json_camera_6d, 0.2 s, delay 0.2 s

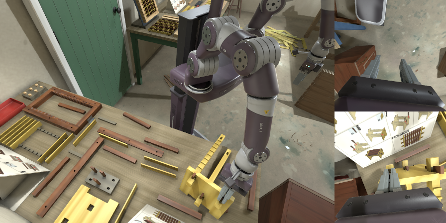R 199 308 619, -30 86 42, -79 -47 39, 7. L 709 -171 931, -1 66 75, 75 -49 44, 54. Base. Camera 845, 2 -66 -75
{"right": {"position": [0.199, 0.308, 0.619], "rotation": [-0.531, 0.213, -0.820, -0.792, -0.469, 0.391], "gripper": 0.007}, "left": {"position": [0.709, -0.171, 0.931], "rotation": [-0.656, -0.573, 0.492, 0.755, -0.485, 0.442], "gripper": 0.054}, "base": [0.000, 0.000, 0.000]}

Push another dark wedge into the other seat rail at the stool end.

{"right": {"position": [0.199, 0.313, 0.623], "rotation": [-0.530, 0.213, -0.821, -0.793, -0.468, 0.391], "gripper": 0.000}, "left": {"position": [0.709, -0.171, 0.931], "rotation": [-0.656, -0.573, 0.492, 0.755, -0.485, 0.441], "gripper": 0.054}, "base": [0.000, 0.000, 0.000]}
